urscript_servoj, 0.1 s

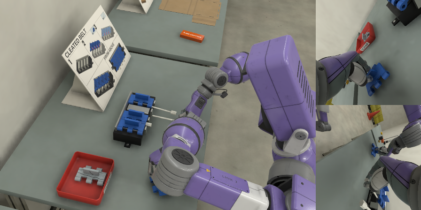R joints -40 98 67 129 -77 36 110, 461 -195 879, 57 6 -82, -11 99 0, 1, tips 15 35 124, 16 59 125, 7 44 65, -9 34 65. L joints 141 12 -113 111 80 -106 115, 455 76 861, -20 39 -90, -88 -47 0, 2, tips 16 -38 123, 22 -55 125, 5 -54 125, -10 -33 66. Torso joints 308. Base. Camera 322 687 1818, 19 -69 -70, -94 -33 7
servoj([-0.7006, 1.7092, 1.1773, 2.2540, -1.3416, 0.6249, 1.9136]) # right
rq_move(252) # right
set_thumb([0.015, 0.035, 0.124]) # right
set_index([0.016, 0.059, 0.125]) # right
set_middle([0.007, 0.044, 0.065]) # right
set_ring([-0.009, 0.034, 0.065]) # right
servoj([2.4642, 0.2056, -1.9741, 1.9422, 1.3938, -1.8526, 2.0065]) # left
rq_move(251) # left
set_thumb([0.016, -0.038, 0.123]) # left
set_index([0.022, -0.055, 0.125]) # left
set_middle([0.005, -0.054, 0.125]) # left
set_ring([-0.010, -0.033, 0.066]) # left
set_torso([0.308])
set_base([0.000, 0.000, 0.0000])

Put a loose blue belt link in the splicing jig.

servoj([-0.7047, 1.7095, 1.1742, 2.2530, -1.3432, 0.6206, 1.9110]) # right
rq_move(255) # right
set_thumb([0.020, 0.070, 0.105]) # right
set_index([0.023, 0.023, 0.105]) # right
set_ring([-0.009, 0.035, 0.065]) # right
servoj([2.5143, 0.2013, -1.9718, 1.9408, 1.4387, -1.8444, 1.9902]) # left
rq_move(255) # left
set_thumb([0.019, -0.071, 0.105]) # left
set_index([0.019, -0.035, 0.115]) # left
set_middle([0.005, -0.038, 0.116]) # left
set_torso([0.310])
